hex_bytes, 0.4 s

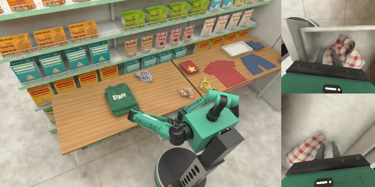R 456 1647 939, -3 100 2, 92 3 -38, 25. L 324 1647 847, -1 100 5, -23 -6 97, 27. Base. Camera 2359, 3 77 63, 100 -4 0

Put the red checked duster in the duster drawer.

7FA7EB827800800800C6780A7FB81D800800800C13800800800
